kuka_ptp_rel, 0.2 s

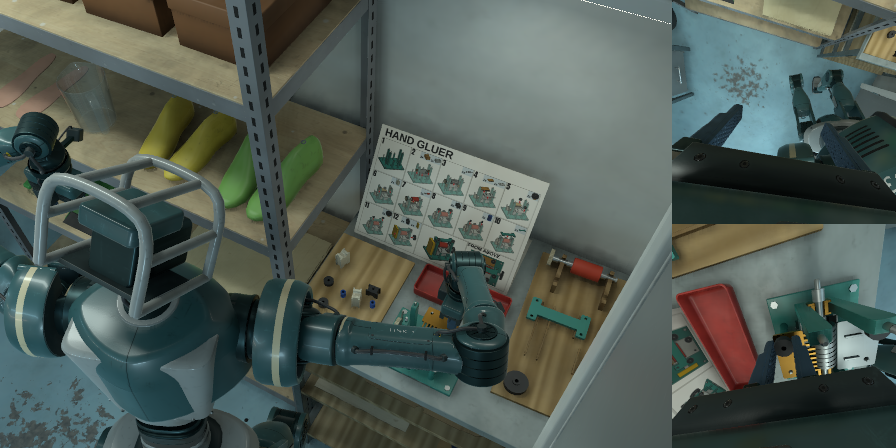R joints 38 101 -65 106 -88 62 -64, 297 -527 89, 0 0 -100, -94 34 0, 23. L joints 130 60 -75 128 -40 112 -118, 229 221 432, 0 0 -100, -34 -94 0, 110. Torso joints 383. Base. Camera -501 -402 1421, 61 10 -79, 14 -99 -2

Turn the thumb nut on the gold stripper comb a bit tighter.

R: PTP_REL {A1 -0.06, A2 -0.30, A3 0.06, A4 -0.36, A5 0.00, A6 0.06, A7 0.84}
R: GRIP(0.1)
